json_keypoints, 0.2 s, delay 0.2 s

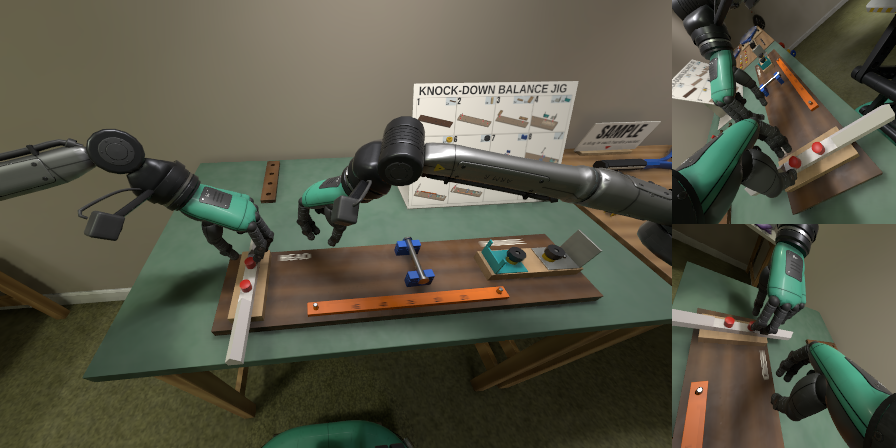R 441 -13 103, 0 1 -100, 58 81 1, 25, tips 15 27 124, 24 67 126, 6 67 125, -10 40 66, -21 39 60. L 421 127 90, 0 0 -100, -3 100 0, 24, tips 15 -27 124, 24 -67 125, 6 -67 125, -10 -40 65, -21 -39 59. Base. Head -5 38. Camera 144 -8 438, 70 -7 -72, -9 -100 1
{"right": {"points": [441.6, -13.7, 222.7, 428.3, -30.7, 102.6, 454.2, 5.6, 102.9], "thumb": [15.0, 27.0, 124.3], "index": [23.5, 66.7, 125.8], "middle": [6.1, 66.5, 125.3], "ring": [-9.6, 40.1, 65.7], "little": [-21.2, 39.0, 59.8]}, "left": {"points": [420.7, 126.4, 210.4, 420.2, 149.0, 90.5, 421.7, 104.6, 90.4], "thumb": [15.2, -27.2, 124.1], "index": [23.6, -66.6, 125.3], "middle": [6.4, -66.5, 125.2], "ring": [-9.8, -40.3, 65.4], "little": [-21.2, -38.9, 59.2]}, "base": [0.0, 0.0, 0.000], "head": [-0.088, 0.662]}

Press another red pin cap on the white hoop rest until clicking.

{"right": {"points": [441.5, -13.8, 222.5, 428.2, -30.6, 102.4, 453.9, 5.5, 102.7], "thumb": [15.2, 27.2, 124.3], "index": [23.5, 66.6, 125.8], "middle": [6.1, 67.1, 125.3], "ring": [-9.6, 40.1, 65.4], "little": [-20.6, 39.1, 59.4]}, "left": {"points": [417.9, 125.6, 208.0, 417.1, 148.4, 88.1, 419.0, 103.8, 87.9], "thumb": [15.3, -27.6, 124.3], "index": [23.3, -67.0, 124.8], "middle": [6.5, -67.0, 125.3], "ring": [-9.8, -40.4, 65.5], "little": [-20.8, -38.8, 59.0]}, "base": [0.1, 0.0, 0.000]}
